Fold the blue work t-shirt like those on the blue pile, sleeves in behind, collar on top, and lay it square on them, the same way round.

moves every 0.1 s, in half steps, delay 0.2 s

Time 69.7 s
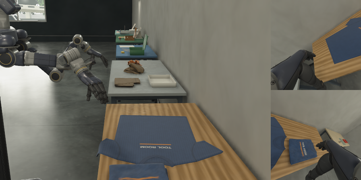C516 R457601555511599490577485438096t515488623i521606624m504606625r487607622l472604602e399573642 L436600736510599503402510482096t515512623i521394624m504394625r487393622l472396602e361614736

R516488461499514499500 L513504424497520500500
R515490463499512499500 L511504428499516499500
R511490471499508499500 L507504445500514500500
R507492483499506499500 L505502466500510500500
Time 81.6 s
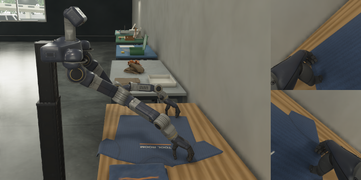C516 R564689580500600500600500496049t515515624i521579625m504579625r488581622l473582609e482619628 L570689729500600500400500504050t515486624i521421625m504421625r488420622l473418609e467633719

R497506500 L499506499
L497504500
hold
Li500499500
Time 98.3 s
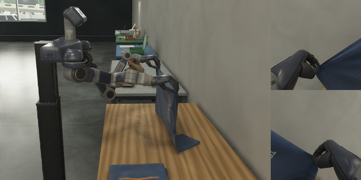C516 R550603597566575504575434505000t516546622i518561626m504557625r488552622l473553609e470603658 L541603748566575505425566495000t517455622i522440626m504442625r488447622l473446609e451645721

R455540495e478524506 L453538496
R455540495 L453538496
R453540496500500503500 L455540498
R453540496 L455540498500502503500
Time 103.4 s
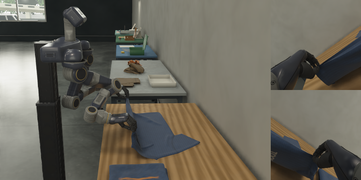C516 R498655594561579504579439505000t516546622i518561626m504557625r488552622l473553609e466613656 L484659744560580504421561495000t517455622i522440626m504442625r488447622l473446609e397645677

hold
L500500500
R500500500
hold
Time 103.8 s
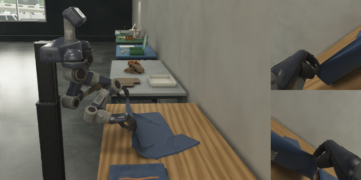C516 R498654594561579504579439505000t516546622i518561626m504557625r488552622l473553609e466614656 L484658744560580504420560495000t517455622i522440626m504442625r488447622l473446609e397645678

hold
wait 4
L500498500
R500498500 L503498500 B499500500
R504498499 L504498499 B497500500
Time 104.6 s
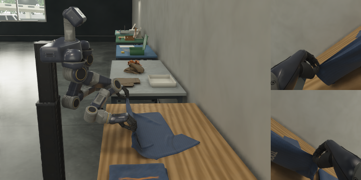C516 R498655594561579504579439505000t516546622i518561626m504557625r488552622l473553609e466613656 L485659744560580504420560495000t517455622i522440626m504442625r488447622l473446609e397645678

R507498499 L506500500 B496500500
R507498499 L506500500 B495500500
R508500500 L510498499 B493500500
R514500501 L514498501 B492500500
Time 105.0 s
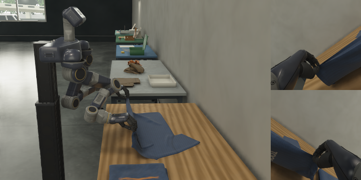C516 R498654594561579504579439505000t516546622i518561626m504557625r488552622l473553609e465613656 L485659744560580504420560495000t517455622i522440626m504442625r488447622l473446609e396646678

R516498499 L515498502 B491500500
R517498501 L517498501 B491500500
R520500501 L520498501 B490500500
R521500500 L523500501 B488500500
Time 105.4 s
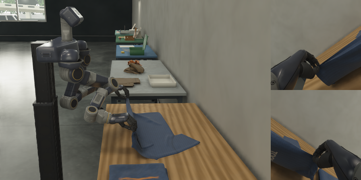C516 R498654594561579504579439505000t516546622i518561626m504557625r488552622l473553609e462612657 L485659744560580504420560495000t517455622i522440626m504442625r488447622l473446609e393647680

R523498501 L523500501 B487500500
R523498501 L523498501 B487500500
R525498501e507486502 L525496501 B486500500
R528498502e507486499 L528498502 B485500500
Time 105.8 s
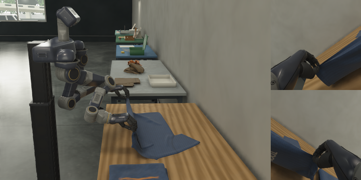C516 R498655594561579504579439505000t516546622i518561626m504557625r488552622l473553609e457610657 L485659744560580504420560495000t517455622i522440626m504442625r488447622l473446609e389648683

R530498500e506488500 L528498502 B485500500
R528500499 L528498502 B484500500
R530498500 L530498500 B483500500
R531498502 L530498500 B483500500
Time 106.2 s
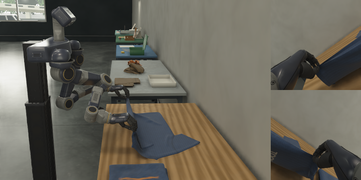C516 R498655594561579504579439505000t516546622i518561626m504557625r488552622l473553609e451608657 L485659744560580504420560495000t517455622i522440626m504442625r488447622l473446609e385650687

R531498502 L531498502 B484500500
R531498502 L532500503 B483500500
R533500500e510488496 L534498502 B483500500
R533498500 L531498502 B483500500
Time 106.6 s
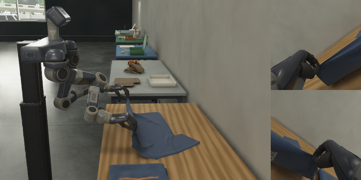C516 R498654594561579504579439505000t516546622i518561626m504557625r488552622l473553609e445606657 L485659744560580504420560495000t517455622i522440626m504442625r488447622l473446609e380652692

R530498500 L530498500 B483500500
R530498500 L530498500 B483500500
R528498502 L530496503 B484500500
R528498502 L528498502 B485500500
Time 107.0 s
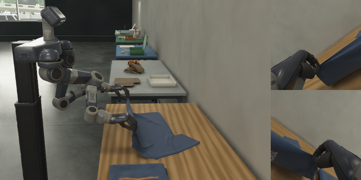C516 R498655594561579504579439505000t516546622i518561626m504557625r488552622l473553609e439604656 L485659744560580504420560495000t517455622i522440626m504442625r488447622l473446609e375653697

R530500500e509494495 L528500502 B485500500
R530500500e512490495 L528498502 B485500500
R524498500 L525498501 B486500501
R521496500 L523498501 B487500501
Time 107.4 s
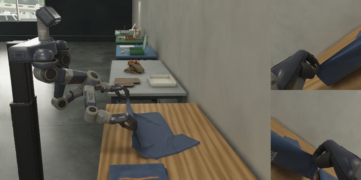C516 R498655594561579504579439505000t516546622i518561626m504557625r488552622l473553609e433603655 L485659744560580504420560495000t517455622i522440626m504442625r488447622l473446609e372654702

R523498501 L521498500 B488500500
R523500501 L521498500 B489500499
R518498500 L520498501 B490500500
R516498499 L516498499 B491500500
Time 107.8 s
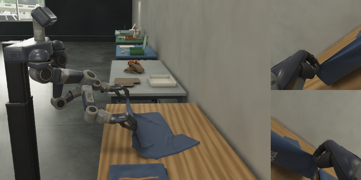C516 R498655594561579504579439505000t516546622i518561626m504557625r488552622l473553609e429602654 L485659744560580504420560495000t517455622i522440626m504442625r488447622l473446609e369655706

R513498499 L513498499 B491500500
R513498499e507492496 L511498501 B492500500
R510498499 L508498500 B494500500
R507500499 L508498500 B496500500
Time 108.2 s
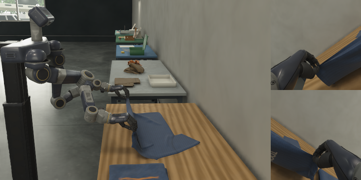C516 R498655594561579504579439505000t516546622i518561626m504557625r488552622l473553609e426602653 L485659744560580504420560495000t517455622i522440626m504442625r488447622l473446609e368655708

L507500499 B497500500
R503500500 B498500500
L499498499
R499498499
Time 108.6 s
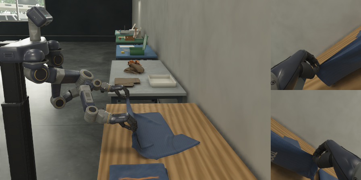C516 R498655594561579504579439505000t516546622i518561626m504557625r488552622l473553609e424601652 L485659744560580504420560495000t517455622i522440626m504442625r488447622l473446609e367655710

hold
hold
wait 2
R493504498 L493502498
R486512499 L487508498
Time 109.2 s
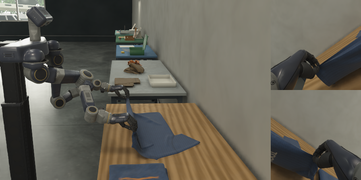C516 R498655594561579504579439505000t516546622i518561626m504557625r488552622l473553609e424601652 L485659744560580504420560495000t517455622i522440626m504442625r488447622l473446609e367655710

R476520497 L482516498
R470528497 L477522499
R468532497500500503500 L473524497
R466534495e496516496 L472526496500500503500
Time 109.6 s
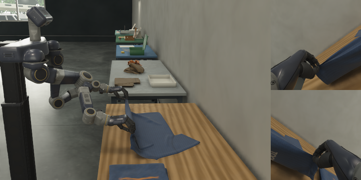C516 R495658594561579504579439505000t516546622i518561626m504557625r488552622l473553609e423603653 L483661744560580504421560495000t517455622i522440626m504442625r488447622l473446609e365655708

R465536494 L470528497
R463538495 L470528497
R462538497500500503500 L468530497
R460536498 L466530498
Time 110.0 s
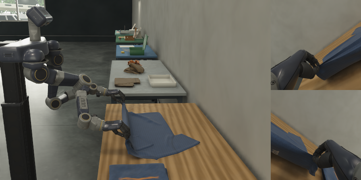C516 R488666593560580504580440505000t516546622i518561626m504557625r488552622l473553609e421607652 L477668743559580504420559495000t517455622i522440626m504442625r488447622l473446609e361655703

R460536498e493522493 L465532497
R459536496e495520491 L463532498500500503500
R461536495 L462532497
R459534496 L461530495500500500500
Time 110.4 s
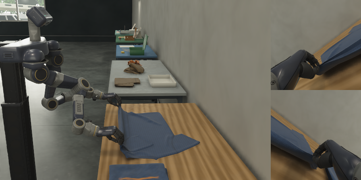C516 R480674592559581504580441505000t516546622i518561626m504557625r488552622l473553609e419613651 L469675743559581504420559495000t517455622i522440626m504442625r488447622l473446609e357654697

R459532496 L459530496
R460530498 L460528498
R462528497 L463528498
R465526497 L465528497
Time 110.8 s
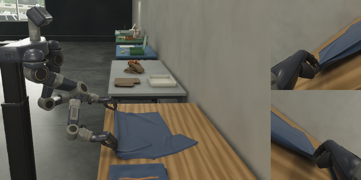C516 R471682592559581503580441505000t516546622i518561626m504557625r488552622l473553609e416618650 L461681742559581504419559495000t517455622i522440626m504442625r488447622l473446609e353652691

R473520497 L473520497
R480514499 L480512499
L489506499
L496502498
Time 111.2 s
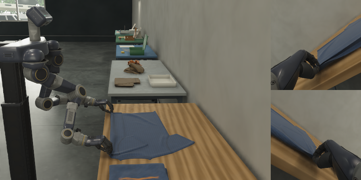C516 R465687591559581504580441505000t516546622i518561626m504557625r488552622l473553609e414622648 L455687742559581504420559495000t517455622i522440626m504442625r488447622l473446609e351651687

hold
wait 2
Rt502516493i502483494m500493497r500501500l500502500 Lt501485493i498515494m500507497r500499500l500499500
R497498500t500502499i502491498m500498499r500505500l500506500 Lt499499499i498506498m500502499r500495500l500495500
Rt499489502i502499499m500503500r500507499l499509500 L497498500t498511502i499500499m500498500r500493500l499492500
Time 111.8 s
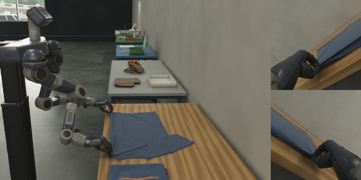C516 R464687591559581504581441505000t516546622i519561626m504557625r488552622l473553609e413623648 L454687741559581504419559495000t517455622i522440626m504442625r488447622l473446609e350650687

R497498500t498487502i500500499m500504500r500507500l500507500 L497496500t499512502i500499499m500497500r500493500l500493500
Rt498488502i500502500r500505500l500505500 Lt499511502i500498500
R499498499t499495501i500502500 Lt500505501
Rl500501500 Lt500501500
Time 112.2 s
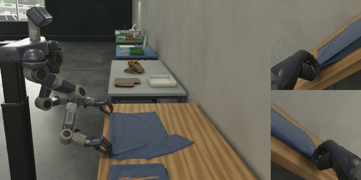C516 R464687591559581504581441505010t516535624i521559625m504560626r488559622l472562609e413623648 L454687741559581504419559495010t515465624i521440625m504440625r488440622l472438609e350650687

Rt500499500i500503500m500502500r500503500l500502500 Lt500502500i500497500m500497500r500497500l500496500
Rt500498500i500503500m500503500r500504500l500503500
R497498500i500503500
hold
Rt500498500i500502500m500502500r500502500l500502500 Lt500504500i500496500m500497500r500497500l500497500
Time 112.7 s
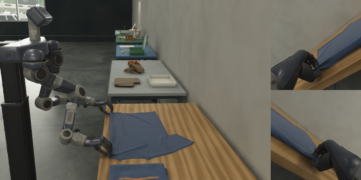C516 R464687591559581504581441505017t515531625i521563625m504563626r488563622l472565609e413623648 L454687741559581504419559495017t515469624i521437625m504437625r488436622l473434609e350650687

Rt500496500i500503500m500503500r500503500l500503500 L499496499
R499498499l500503500
Lm500499500
R497498500t500498500
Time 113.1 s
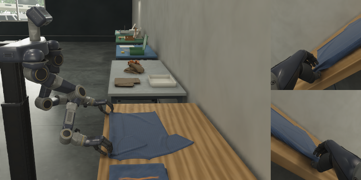C516 R464687591559581504581441505023t515528625i521566625m504566626r488567622l472568609e413623648 L454686741559581504419559495025t515473624i521433625m504434625r488433622l472431609e350650687

hold
Rt500497499i500502500m500502499r500502500l500502500 Lt500503500i500497500m500496500r500496500l500496500
Rt500495500i500504500m500503500r500503500l500503500 L497498500
R499498499i500503500m500503500l500503500
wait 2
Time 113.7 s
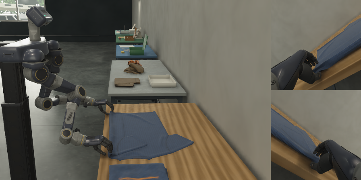C516 R464687591559581504581441505028t515525624i521569625m504569625r488569622l472571609e413623648 L454686741559581504419559495030t515475624i521430625m504430625r488430622l472428609e350650687

hold
Rt500497500
hold
R497500500 L497498500
hold
Rt500497501
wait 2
R494492500500500503500t501495501i500502500m500502500r500502500l500502500e506494500 L493490498501500501500t500502500i500498500m500499500r500499500l500499500
R489480499t501492500i500504500m500504500r500504500l500504500e507488505 L490478498500500503500t500505500i500496500m500496500r500496500l500496500
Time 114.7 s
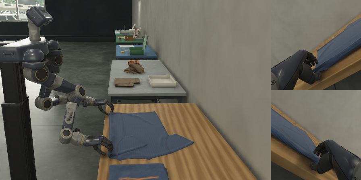C516 R464686591559581504581441505031t515524624i521570625m504570625r488570622l472573609e413622649 L454686741559581504419559495032t515476624i521430625m504429625r488429622l472427609e350650686

R489464499500500503500t500494500i500504500m500504500r500505500l500504500 L489464499498500504500i500496500l500496500
R492452500500500506500t500498500i500503500m500503500l500503500 L489452499500500506500t500504500i500496500m500496500r500496499l500496500
R494442500501500510500t500499500i500504500m500504500r500504500l500504500 L495442497500500508500t501504500i500496500m500497500r500496499l500496500
R500438500501500513500t500499500r500503500 L503436497498500513500m500497500
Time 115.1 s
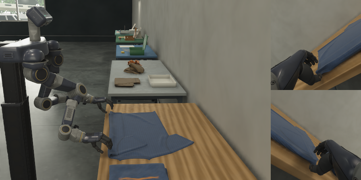C516 R462681591557582503582443505042t515517625i521574625m504574625r488575622l472577609e414620650 L452681741557582504418557495040t514480624i521426625m504426625r488425622l472423609e349650685

R510434502499498514500e509458522 L511432498499500514500r500498500
R520430504498498515500t500498500i500502500m500502500r500502500l500502500e510452520 L518430500501500516500t500502500i500498500m500498500r500498500l500498500
R524428503498500515500e509448522 L526428499499502517500
R528428504501500516500 L528428499498500515500t500502500
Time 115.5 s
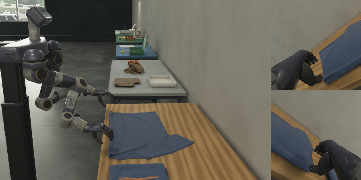C516 R463667592548588503587452506047t515516625i521577625m504578625r488578622l472580609e415612655 L453667741548587503413549494046t515484624i521422625m504422625r488422621l472420609e350651688

R535430506501500516500i500501500r500501500 L533430498498498515500m500499500
R539432505499500514500e511444515 L540432496498500515500
R543436509499500514500e511442509 L546434494499500514500
R548440511499500514500e510442508 L548438494499500514500
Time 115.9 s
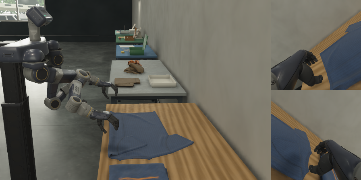C516 R470652593537593503593463506049t515515625i521579625m504579626r488580622l472581609e417602659 L460652741537593503407537494049t515486624i521421625m504421625r488421621l472418609e360655702

R550442511498500513500e507444507 L551440491499500514500
R552444510498500513500e508444503 L553442493499500514500
R550446511499500514500 L553444493498500513500
R549448510499500514500 L551446491498502513500e583452560
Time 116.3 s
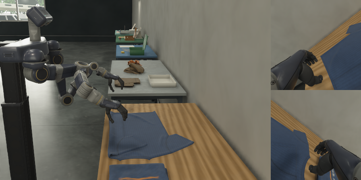C516 R480639596527596502596473506049t515515625i521579625m504579626r488580622l472581609e419589660 L471639740527596502404527494050t515486624i521421625m504421625r488421621l472418609e378653720

R545450508498500513500 L547450490499502511500
R542454508498500510500 L543454494501500510500
R531464507500500506500 L533464495501500507500
R521476505501500504500 L520474495498500504500
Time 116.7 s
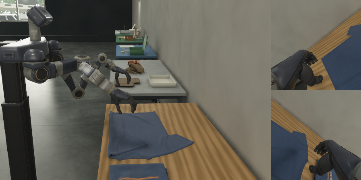C516 R491628598517599501598483507049t515515625i521579625m504579626r488580622l472581609e421579659 L482628739517599501402517494050t515486624i521421625m504421625r488421621l472418609e397643733

R510488502500500503500 L509486495499500501500
hold
hold
hold
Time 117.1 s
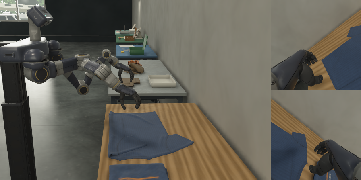C516 R495624599513599501599487507049t515515625i521579625m504579626r488580622l472581609e422576658 L486624738514599501401514494050t515486624i521421625m504421625r488421621l472418609e405637736

B502501500
B510503500
L500500500 B521507500
B531511500
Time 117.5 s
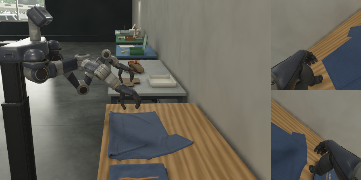C516 R495624599514599501599486507049t515515625i521579625m504579626r488580622l472581609e423576658 L486624738514599501401514494050t515486624i521421625m504421625r488421621l472418609e405637736

B539513500
B545515500
B549516500
B550517500
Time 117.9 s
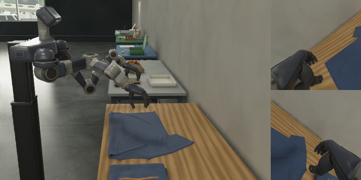C516 R510624605514599501599486507049t515515625i521579625m504579626r488580622l472581609e435576663 L501624744514599501401514494050t515486624i521421625m504421625r488421621l472418609e417637741

B548516500
B544515500
B537512500
B529510500
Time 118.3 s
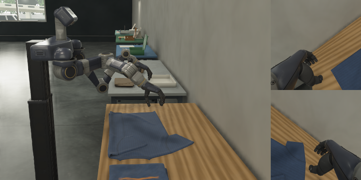C516 R531625614514599501599486507049t515515625i521579625m504579626r488580622l472581609e455576672 L522624753514599501401514494050t515486624i521421625m504421625r488421621l472418609e438637749

B519506500
B508503500
hold
hold
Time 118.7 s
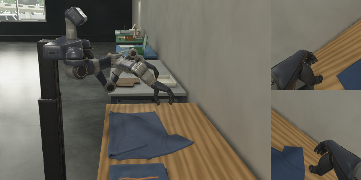C516 R542625618513599501599487507049t515515625i521579625m504579626r488580622l472581609e468576677 L533625757514599501401514494050t515486624i521421625m504421625r488421621l472418609e451637755

hold
hold
hold
hold
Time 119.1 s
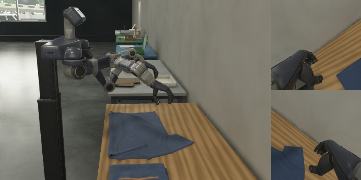C516 R540624618514599501599486507049t515515625i521579625m504579626r488580622l472581609e468576677 L531624757514599501401514494050t515486624i521421625m504421625r488421621l472418609e451637755

hold
hold
R503506500 L497506497
R514518504i500499500r500499500 L500518494t500499500r500501500l500501500
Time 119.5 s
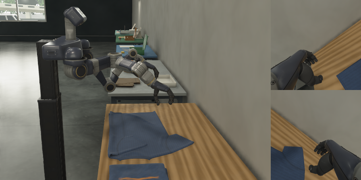C516 R541624618514599501599486507049t515515625i521579625m504579626r488580622l472581609e469576677 L532624757514599501401514494050t515486624i521421625m504421625r488421621l472418609e451637755

R524532506500500503500 L503530492500500503500t500494500i500503500m500501500
R531540507t500501500m500499500l501499500 L503538492t500498500i500502500m500502500r500502500l500502500
R535546509500498503500 L503546492501498504500t500495500i500503500
R536548510500498506500r500499500e513522488 L503548489500498506500t499500500i500501500m500503500r500502500l500502500
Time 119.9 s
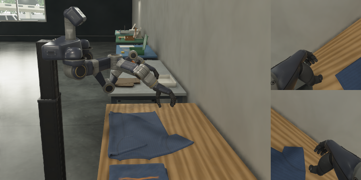C516 R545629619512599501599488507049t515515625i521578625m504579626r488579622l472581609e469578677 L533629756513599501401513494046t515483624i521422625m504421625r488421621l472419609e449639754

R538552512i500499500m500499500e515520484 L502550487t500497500i500502500m500501500e482516486
R540552512500500503500t500501500r500498500l500499500 L503554489500498503500t500500501m500502500r500502500l500502500
R542554514500500503500t500506499i500497500m500498500r500499500 L503554489501498504500t500497500i500502500m500501500
R540556512498498504500t500501500i500499500m500499500r500499500l500499500 L503556489500498506500t500499500m500502500r500502500l500502500
